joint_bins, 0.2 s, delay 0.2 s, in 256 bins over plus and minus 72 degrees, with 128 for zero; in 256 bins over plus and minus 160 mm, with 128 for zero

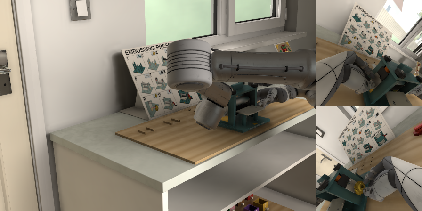R joints 25 63 -52 125 19 -14 127, 553 -107 810, -1 97 -25, 98 -3 -17, 7, tips 16 37 134, 26 61 136, 6 61 135, -11 43 71. L joints 78 75 -98 129 148 20 14, 559 108 830, -2 -93 -37, -100 2 0, 5, tips 17 -40 134, 26 -61 135, 7 -61 135, -11 -43 71. Torso joints 554. Base. Camera -282 1229 1281, 69 -67 -29, -70 -71 -3

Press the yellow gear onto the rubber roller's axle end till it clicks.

129 128 127 128 129 128 128 0 128 129 128 128 126 128 128 126 128 128 128 128 128 128 128 128 128 128 128 26 128 128 128 128 128 128 128 128 128 128 128 128 128 128 128 128
